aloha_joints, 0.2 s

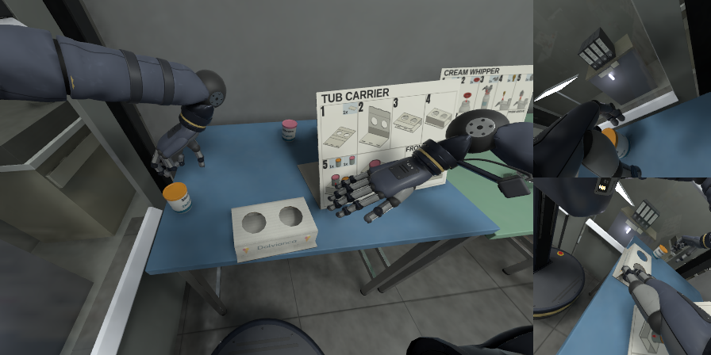R joints -28 98 31 121 132 -69 -64, 357 -279 72, 0 2 -100, -5 100 2, 30, tips 55 104 74, 27 144 97, 4 153 102, -18 145 98, -40 123 85. L joints 123 15 -129 85 113 -103 157, 530 180 93, -1 0 -100, 25 -97 0, 75, tips 15 -2 125, 23 -92 125, 6 -92 125, -10 -40 66, -21 -39 59. Torso joints 525. Base. Camera 131 -8 438, 70 -6 -71, -9 -100 0
[2.149, 0.257, -2.250, 1.479, 1.972, -1.795, 2.739, 0.78, 0.015, -0.002, 0.125, 0.023, -0.092, 0.125, 0.006, -0.092, 0.125, -0.010, -0.040, 0.066, -0.021, -0.039, 0.059, -0.489, 1.718, 0.548, 2.118, 2.297, -1.212, -1.114, 0.31, 0.055, 0.104, 0.074, 0.027, 0.144, 0.097, 0.004, 0.153, 0.102, -0.018, 0.145, 0.098, -0.040, 0.123, 0.085, 0.525, 0.000, 0.000, 0.000]

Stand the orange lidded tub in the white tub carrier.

[2.181, 0.293, -2.243, 1.561, 1.982, -1.795, 2.777, 0.78, 0.015, -0.002, 0.124, 0.023, -0.092, 0.125, 0.006, -0.091, 0.125, -0.010, -0.040, 0.067, -0.021, -0.039, 0.059, -0.487, 1.717, 0.549, 2.120, 2.296, -1.212, -1.112, 0.31, 0.055, 0.104, 0.074, 0.027, 0.144, 0.097, 0.004, 0.153, 0.102, -0.018, 0.144, 0.098, -0.040, 0.123, 0.085, 0.525, 0.000, 0.000, 0.000]
